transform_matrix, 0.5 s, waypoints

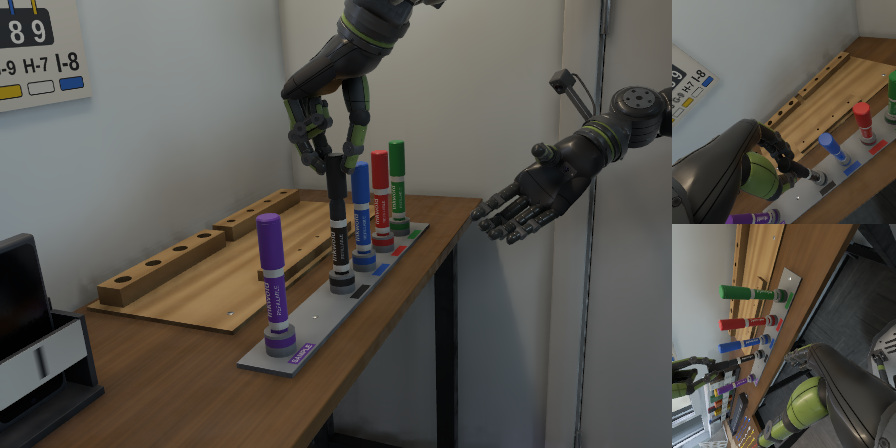R 232 114 843, -6 100 8, 61 10 -79, 96, tips 15 -12 123, 21 106 124, 4 106 125, -13 107 122, -28 104 102. L 335 307 901, -1 0 -100, -97 -23 1, 14, tips 15 -31 124, 24 -59 126, 6 -59 126, -10 -43 56, -22 -42 51. Camera -161 775 1045, 70 -65 -30, -70 -71 -6
right matrix: 0.791 0.609 -0.059 0.232 -0.001 0.097 0.995 0.114 0.612 -0.787 0.077 0.843; gripper: 0.096; thumb: 0.015 -0.012 0.123; index: 0.021 0.106 0.124; middle: 0.004 0.106 0.125; ring: -0.013 0.107 0.122; little: -0.028 0.104 0.102
left matrix: 0.234 -0.972 -0.008 0.335 -0.972 -0.234 -0.003 0.307 0.002 0.008 -1.000 0.901; gripper: 0.014; thumb: 0.015 -0.031 0.124; index: 0.024 -0.059 0.126; middle: 0.006 -0.059 0.126; ring: -0.010 -0.043 0.056; little: -0.022 -0.042 0.051

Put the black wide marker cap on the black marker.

right matrix: 0.791 0.609 -0.059 0.233 0.000 0.097 0.995 0.114 0.612 -0.787 0.077 0.843
left matrix: 0.235 -0.972 -0.007 0.335 -0.972 -0.235 -0.003 0.308 0.001 0.008 -1.000 0.889; gripper: 0.000; thumb: 0.015 -0.048 0.119; index: 0.023 -0.052 0.123; middle: 0.006 -0.050 0.121; little: -0.021 -0.041 0.052
